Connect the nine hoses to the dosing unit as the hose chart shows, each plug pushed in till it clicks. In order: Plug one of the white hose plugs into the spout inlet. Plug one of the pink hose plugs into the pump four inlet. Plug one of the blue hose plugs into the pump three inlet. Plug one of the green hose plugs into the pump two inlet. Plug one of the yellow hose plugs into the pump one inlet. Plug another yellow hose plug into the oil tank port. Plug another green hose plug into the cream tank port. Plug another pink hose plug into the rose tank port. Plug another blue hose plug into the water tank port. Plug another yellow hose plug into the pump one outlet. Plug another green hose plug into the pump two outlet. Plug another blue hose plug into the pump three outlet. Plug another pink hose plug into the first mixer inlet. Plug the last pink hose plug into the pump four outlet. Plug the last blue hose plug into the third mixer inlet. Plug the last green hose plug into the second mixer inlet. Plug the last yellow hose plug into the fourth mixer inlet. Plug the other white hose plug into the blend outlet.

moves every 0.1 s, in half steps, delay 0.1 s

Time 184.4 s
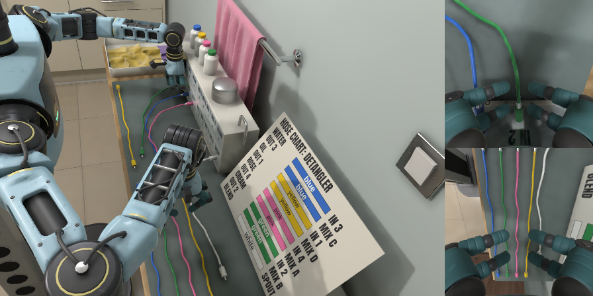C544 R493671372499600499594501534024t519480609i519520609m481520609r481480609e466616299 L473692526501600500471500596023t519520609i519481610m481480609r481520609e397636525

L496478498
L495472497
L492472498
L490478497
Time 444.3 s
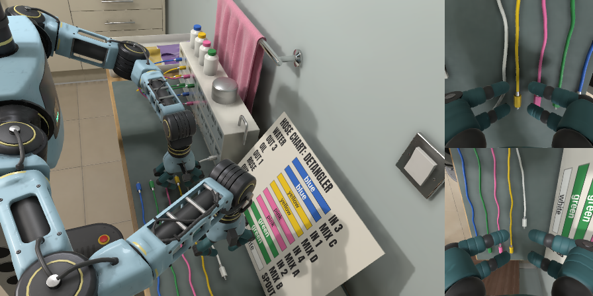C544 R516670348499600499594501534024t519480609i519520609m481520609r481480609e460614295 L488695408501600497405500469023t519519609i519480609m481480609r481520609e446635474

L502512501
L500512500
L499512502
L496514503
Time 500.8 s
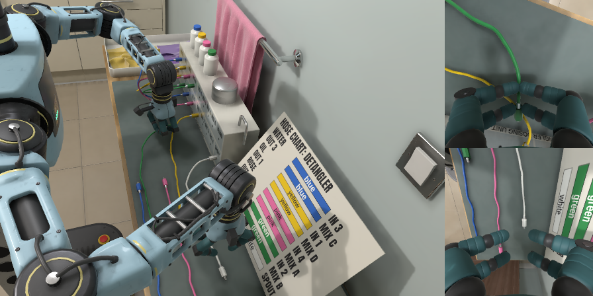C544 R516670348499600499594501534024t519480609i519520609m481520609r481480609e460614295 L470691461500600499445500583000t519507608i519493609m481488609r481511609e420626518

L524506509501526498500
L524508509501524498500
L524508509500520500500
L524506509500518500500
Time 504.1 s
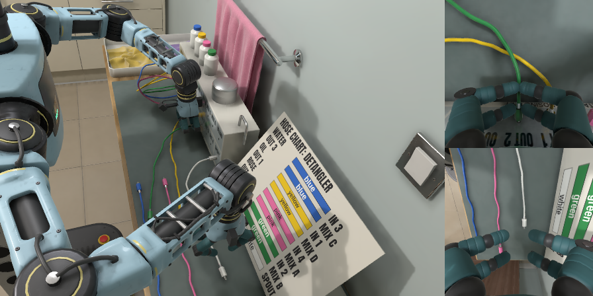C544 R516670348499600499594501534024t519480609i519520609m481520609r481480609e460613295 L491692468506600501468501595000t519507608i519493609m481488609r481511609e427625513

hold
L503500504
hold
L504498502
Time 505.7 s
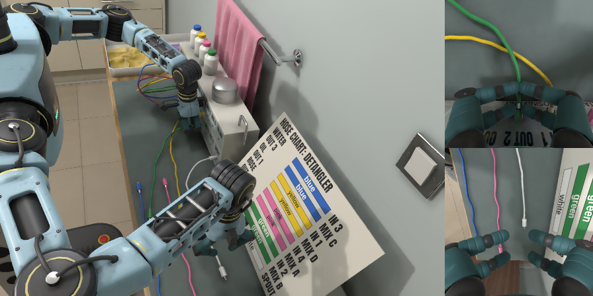C544 R516670348499600499594501534024t519480609i519520609m481520609r481480609e460613295 L491692469506600501468501595000t519507608i519493609m481489609r481511609e427625512

L504498502t500498499i500503498m500505497r500495498
L505498503r500496498
L507500503
L508500506
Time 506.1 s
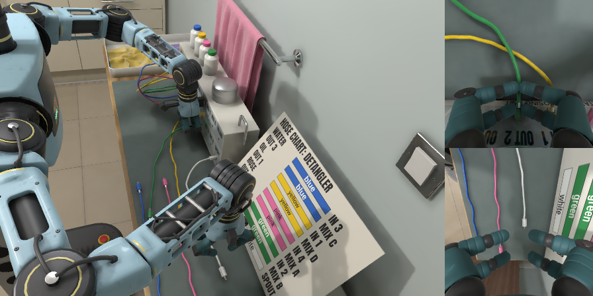C544 R516670348499600499594501534024t519480609i519520609m481520609r481480609e460613295 L492692469506600501468501595000t519507609i519493609m481489609r481511609e427625512

hold
L505500504i500504498r500496498
Lt500497498i500504497m500505497r500495497
L505502503i500505497
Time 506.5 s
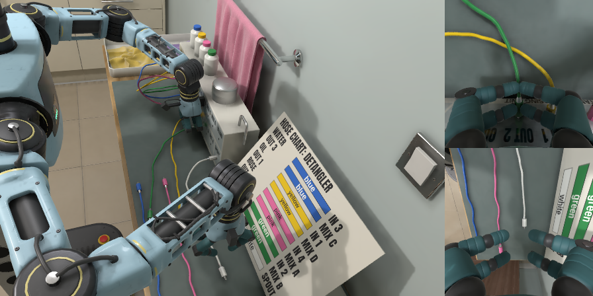C544 R516670348499600499594501534024t519480609i519520609m481520609r481480609e460613295 L493692469507600501468501595000t519506608i519494609m481490608r481510609e428625512

L505502503i500505496m500506496r500494496
L505502503t500497498i500506496r500493496
Lt500496497i500506495m500507495r500493495
Li500507495m500508495r500492495
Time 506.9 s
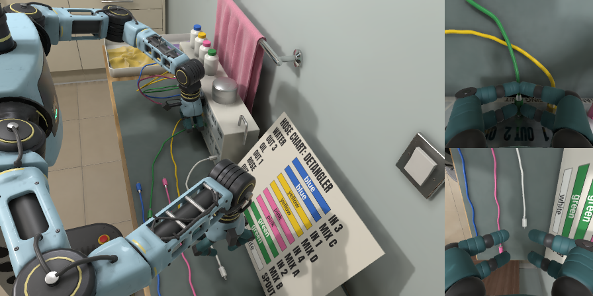C544 R516670348499600499594501534024t519480609i519520609m481520609r481480609e460613295 L494692469507600501468501595000t519506608i519494608m481490608r481510609e428625511

Li500507494m500508494r500492494
Lt500495497i500508494m500509494r500491494
Lt500495496m500509493r500490493
Li500508493m500510493
Lt500495496i500509493
L499500502
L499498502
L499496502
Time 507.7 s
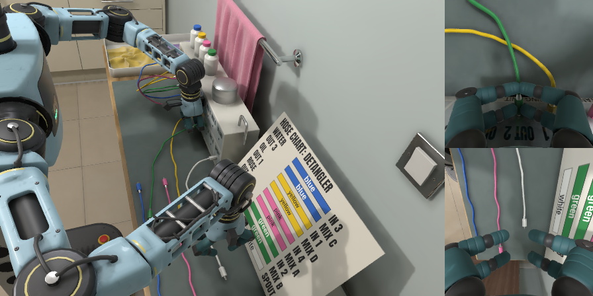C544 R516670348499600499594501534024t519480609i519520609m481520609r481480609e460613295 L494692469507600501468501595000t519505608i519495608m481490608r481510608e428625511

L499494502
hold
hold
Lm500510492
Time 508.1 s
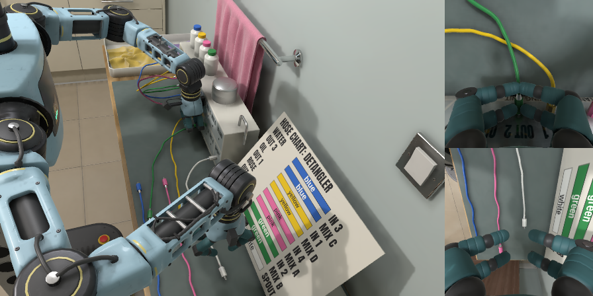C544 R516670348499600499594501534024t519480609i519520609m481520609r481480609e460613295 L494692469506600501468501595000t519505608i519495608m481490609r481510609e428625511

hold
hold
Lt500495497i500507494m500507495r500492494
Li500508494m500504498r500495497
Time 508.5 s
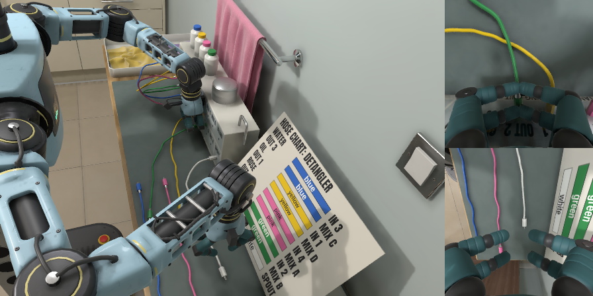C544 R516670348499600499594501534024t519480609i519520609m481520609r481480609e460613295 L494691470507600501468501595000t519505608i519495608m481495605r481506606e428625511

Lt500498498i500505496m500502499r500497498
Lt500505500i500496499m500494502r500505501
Lt500512501i500488501m500487503r500512503
Lt500512501i500486501m500487503r500513503
Lt500509501m500489502
Lm500495501
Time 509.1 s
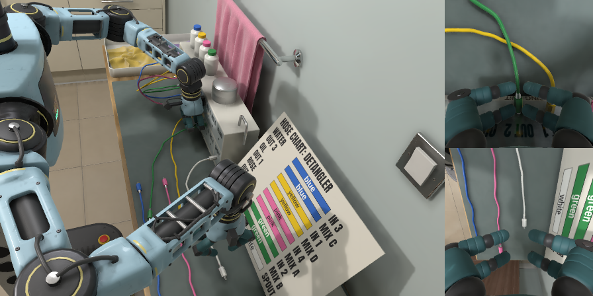C544 R516670348499600499594501534024t519480609i519520609m481520609r481480609e460613295 L494691470506600501468501595013t519515609i519486608m481485608r481515608e428625511

Lm500498501
Lt500501500
hold
L496500500
L492502498
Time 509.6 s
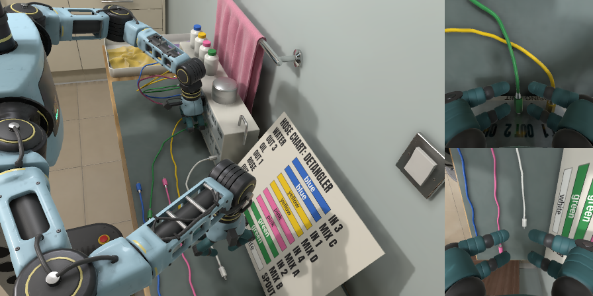C544 R516670348499600499594501534024t519480609i519520609m481520609r481480609e460613295 L494691469506600501468501595023t519520609i519480609m481480609r481520609e428625511

L487504498
L486504498
L486506498
hold
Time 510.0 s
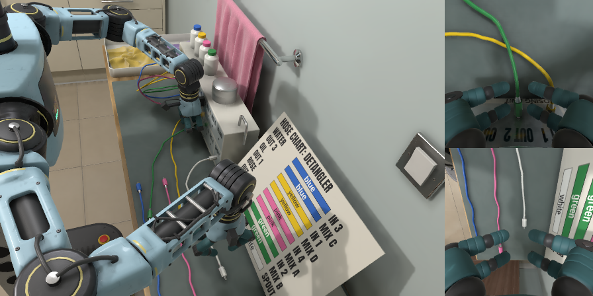C544 R516670348499600499594501534024t519480609i519520609m481520609r481480609e460613295 L492692469506600501468501595023t519520609i519480609m481480609r481520609e428625512

L494504499
hold
hold
hold
L497502501502500496500
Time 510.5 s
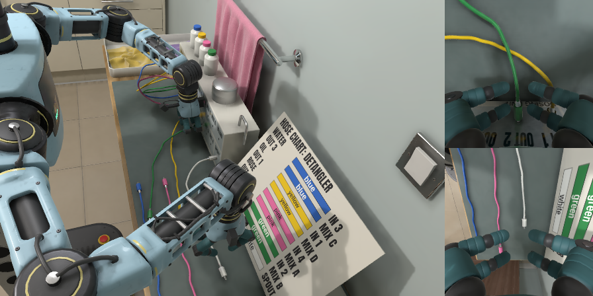C544 R516670348499600499594501534024t519480609i519520609m481520609r481480609e460613295 L492693469506600501468501595023t519520609i519480609m481480609r481520609e427626512

L498506499504500491500
L498510499505500489500
L498512499506500487500
hold
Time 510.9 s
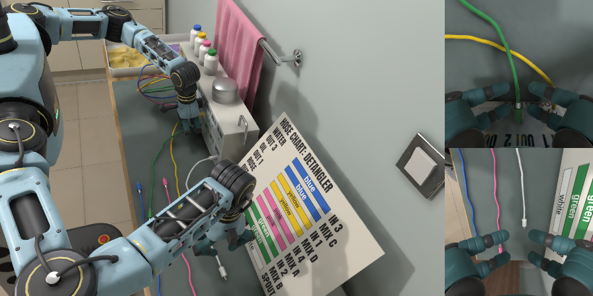C544 R516670348499600499594501534024t519480609i519520609m481520609r481480609e460613295 L492694469510599503468500595023t519520609i519480609m481480609r481520609e427626513

hold
L499500502
hold
hold
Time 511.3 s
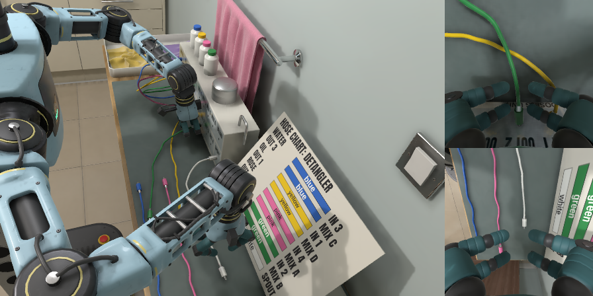C544 R516670348499600499594501534024t519480609i519520609m481520609r481480609e460613295 L492695469513599505468500595023t519520609i519480609m481480609r481520609e426626513

hold
Lt500495500i500505500m500505500r500495500
hold
Lt500495500m500505500r500495500
Lt500495500i500505500m500505500r500495500
Lt500495500i500505500m500505500r500495500
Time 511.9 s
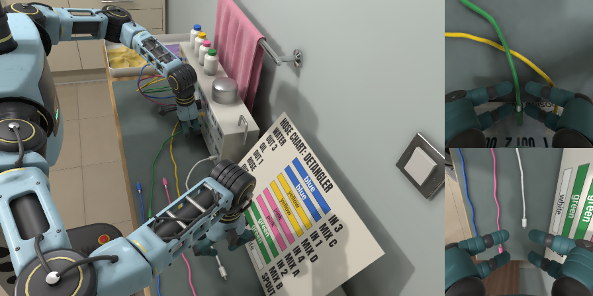C544 R516670348499600499594501534024t519480609i519520609m481520609r481480609e460613295 L492695469513599505468500595014t519515609i519484609m481485609r481515609e426626513

Lt500495500i500505500m500503500r500500501
Lt500495500i500505500m500499500r500501500
L497500501t500495500i500505500m500499499
Lt500495500i500505500
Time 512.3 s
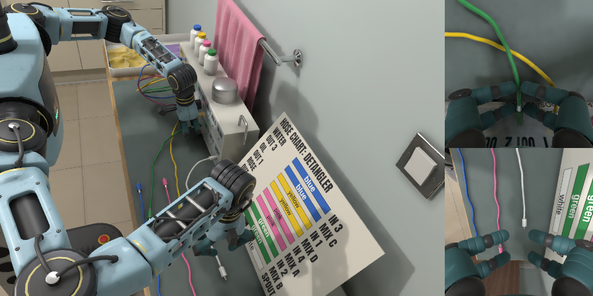C544 R516670348499600499594501534024t519480609i519520609m481520609r481480609e460613295 L492695469514599505468500595004t519509609i519489609m481487610r481514610e426626513

Lt500495500i500503500
Lt500498498i500503497m500504498r500496498
Lt500496496i500507495m500507497r500493497
Lt500495494i500509493m500509495r500491495
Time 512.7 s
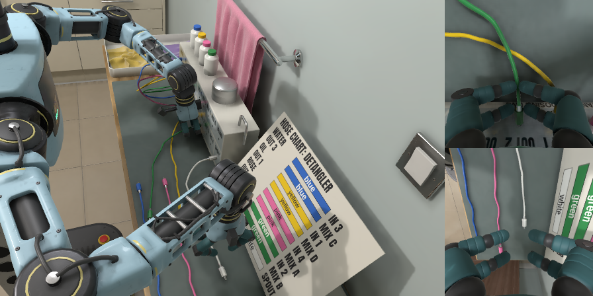C544 R516670348499600499594501534024t519480609i519520609m481520609r481480609e460613295 L492695469513599505468500595002t519507611i519490610m481487609r481514609e426626513

Lm500508496
hold
Lt500494496m500507496
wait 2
L496496503497500505500
L495492502496500509500
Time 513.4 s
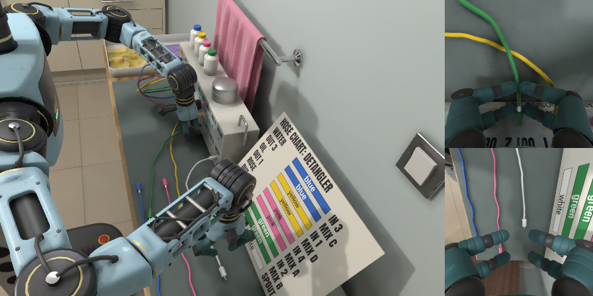C544 R516670348499600499594501534024t519480609i519520609m481520609r481480609e460613295 L492695469513599505468500595001t519508610i519490609m481488609r481513609e426627513

L494490504495500515500
L495490502495500515500
hold
hold
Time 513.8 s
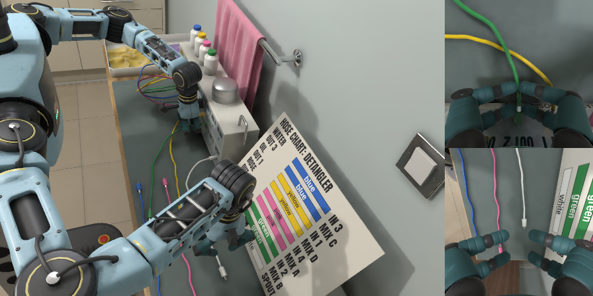C544 R516670348499600499594501534024t519480609i519520609m481520609r481480609e460613295 L491694469505600502468500595001t519508610i519490609m481488609r481513609e427626512

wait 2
Lt500493494i500511492m500510493r500490493
Lt500492494i500513491m500511492r500489492
L499500502
L501500503r500489492
L503500504
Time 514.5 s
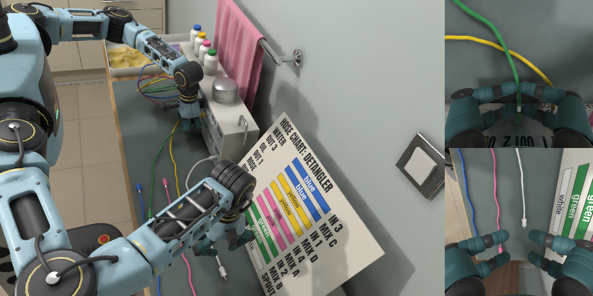C544 R516670348499600499594501534024t519480609i519520609m481520609r481480609e460613295 L491694469504600501468500595001t519508609i519491609m481488609r481512609e428626512

L505498504m500511492
L506498505
L506498505
L506498505
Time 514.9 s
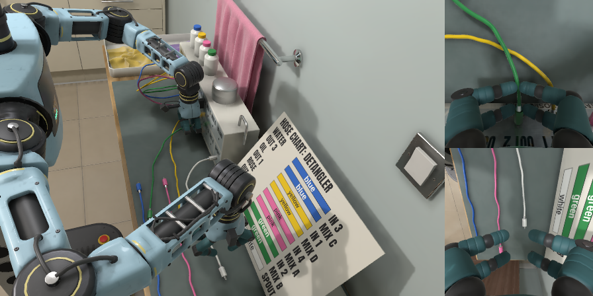C544 R516670348499600499594501534024t519480609i519520609m481520609r481480609e460613295 L492694469504600501468500595001t519508609i519491609m481488609r481512609e428626511

L508498506
L509498504
L511498505
L511498505
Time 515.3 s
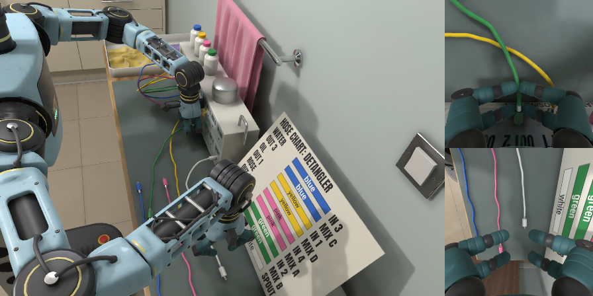C544 R516670348499600499594501534024t519480609i519520609m481520609r481480609e460613295 L492694469504600502468500595001t519508609i519491609m481488609r481512609e428626511

hold
L508498506
L508498506
hold
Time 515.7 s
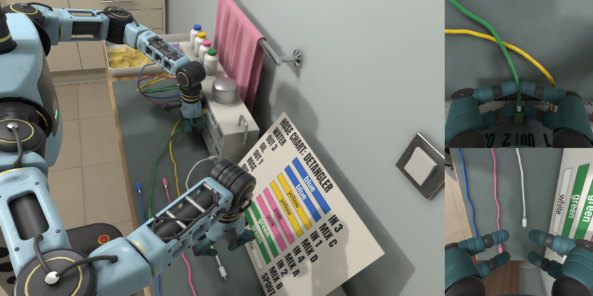C544 R516670348499600499594501534024t519480609i519520609m481520609r481480609e460613295 L493694469504600502468500595001t519508609i519491609m481488609r481512609e429626511

hold
hold
L505498504
L499498502
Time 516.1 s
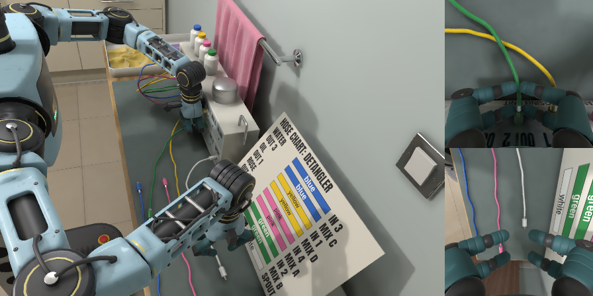C544 R516670348499600499594501534024t519480609i519520609m481520609r481480609e460613295 L493694469504600502468500595001t519508609i519491609m481488609r481512609e429626510

L495498502
L491498500499500502500
L491498500
hold
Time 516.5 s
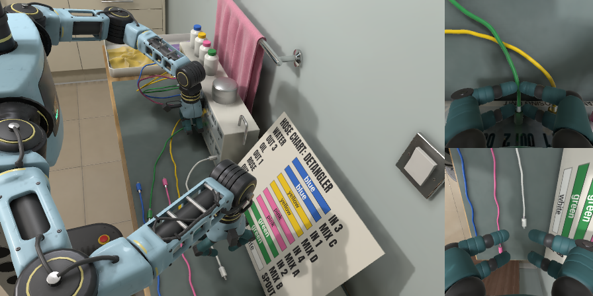C544 R517670348499600499594501534024t519480609i519520609m481520609r481480609e460613295 L493694469504600502468500595001t519508609i519491609m481488609r481512609e428626511

hold
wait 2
Lt500493495i500511492m500510493r500491493
L496500500t500501497i500503496m500503496r500497496
Lt500509499i500493499m500495499r500505499
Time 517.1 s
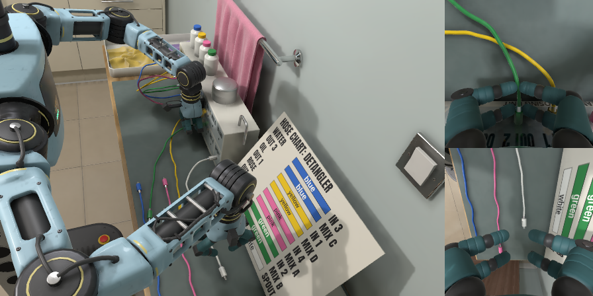C544 R516670348499600499594501534024t519480609i519520609m481520609r481480609e460613295 L493694469503600501468500595001t519508609i519490609m481488609r481512609e428626511

Lt500512500i500490500m500493500r500507500
Lt500511501i500489501m500492501r500507501
L497498501t500505501i500493501m500495501
Li500497500m500498500
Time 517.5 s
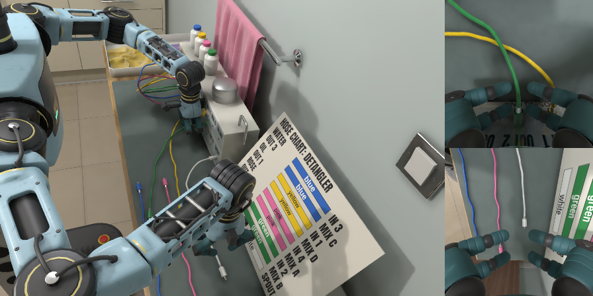C544 R516670348499600499594501534024t519480609i519520609m481520609r481480609e460613295 L492694469504600501468500595022t519520609i519481609m481481609r481519609e428626511

hold
Lr500500501
Li500501500r500499500
L496494500
L492486498
L488480497
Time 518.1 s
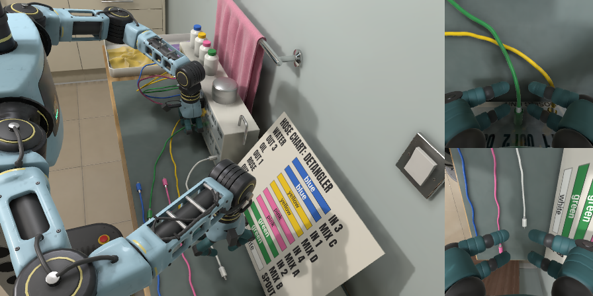C544 R516670348499600499594501534024t519480609i519520609m481520609r481480609e460613295 L492694469504600501468500595023t519520609i519480609m481480609r481520609e428626511

L485476495
L482476496
L480478495
L479480492
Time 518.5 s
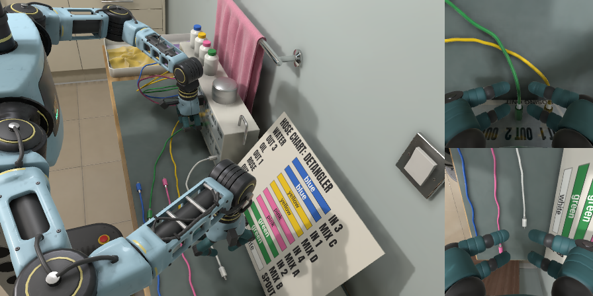C544 R516670348499600499594501534024t519480609i519520609m481520609r481480609e460613295 L490690468504600501468500595023t519520609i519481609m481480609r481519609e427625512

L478482490500496500500
L476482486500492500500e497488505
L474484481499488502500
L471484473499482502500
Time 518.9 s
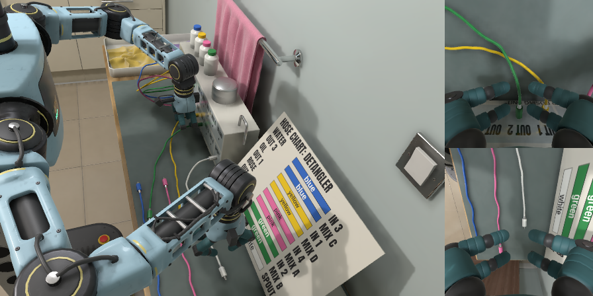C544 R516670348499600499594501534024t519480609i519520609m481520609r481480609e460613295 L487687467504600502467500594023t519520609i519481609m481480609r481519609e426624514

L470486466498476504500
L466486459496472503500
L464490454496466503500
L464492450496464503500
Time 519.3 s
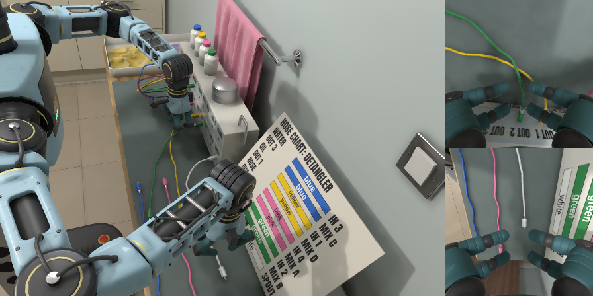C544 R516670348499600499594501534024t519480609i519520609m481520609r481480609e460613295 L482684461503600501455500589023t519520609i519481609m481480609r481519609e426623514

L465496448498462504500
L469496450498460504500
L471496449497460501500
L471498449497460501500
